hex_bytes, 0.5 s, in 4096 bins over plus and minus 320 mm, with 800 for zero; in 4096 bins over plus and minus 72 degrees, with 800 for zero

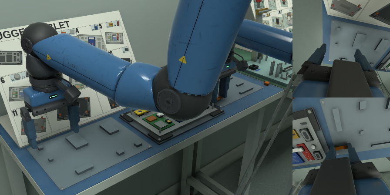R 231 465 933, 0 100 0, 77 0 63, 41. L -214 420 640, 0 100 0, 78 0 63, 94. Base. Camera 487, 0 45 89, 100 0 0

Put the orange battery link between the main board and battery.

8027F97C5800800800AAB800800800800800800000800800800
